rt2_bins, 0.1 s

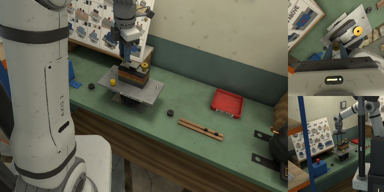R 217 430 200, 0 0 -100, 47 -89 0, 23. Base. Camera 206 -188 648, 11 68 -72, 99 -8 8

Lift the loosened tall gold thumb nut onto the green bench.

0 128 129 134 128 128 128 214 128 128 128
